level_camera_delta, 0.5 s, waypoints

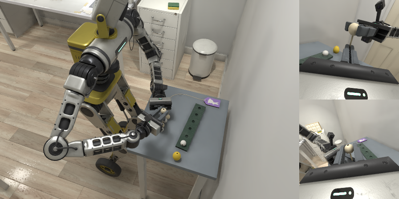R 65 849 630, 64 9 76, 76 -4 -64, 26. L 64 905 630, 8 -9 -99, -100 -4 -8, 3. Base. Camera 1021, 0 77 64, 100 0 0

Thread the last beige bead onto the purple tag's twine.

R499509499500500500491 L500500500500500500497 B500500500
